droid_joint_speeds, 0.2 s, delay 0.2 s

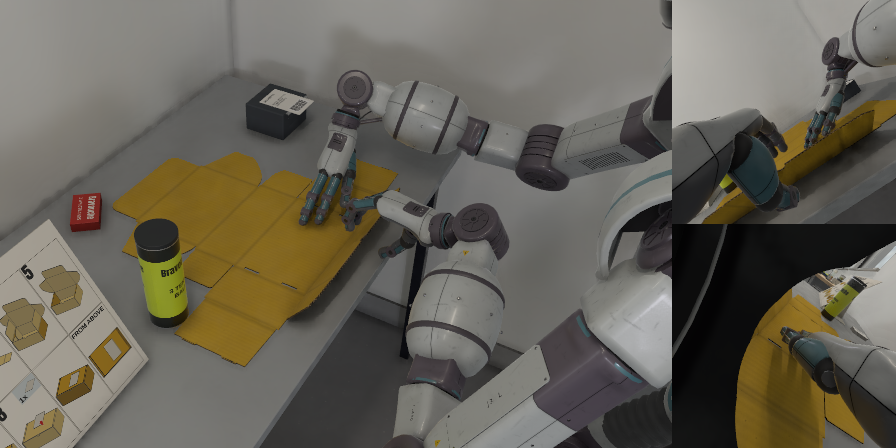R joints 58 27 -20 75 73 -93 -76, 744 -230 783, 1 5 -100, -4 100 5, 35, tips 72 128 92, 37 177 119, 6 190 125. L joints 52 27 -71 128 -30 -87 68, 576 -55 883, 54 -1 -84, -84 5 -54, 61, tips 21 -17 153, 30 -98 155, 6 -99 155. Torso joints 472. Base. Camera 172 929 1810, 33 -68 -65, -88 -47 4

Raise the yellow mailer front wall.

[0.00, 0.00, 0.00, 0.01, 0.00, 0.00, 0.01, 0.83, 0.000, 0.000, 0.000, 0.000, 0.000, 0.000, 0.000, 0.000, 0.000, 0.00, -0.01, -0.05, -0.12, -0.16, 0.05, 0.13, 0.49, 0.000, 0.000, 0.000, 0.000, 0.000, 0.000, 0.000, 0.000, 0.000, -0.001, 0.000, 0.000, 0.00]
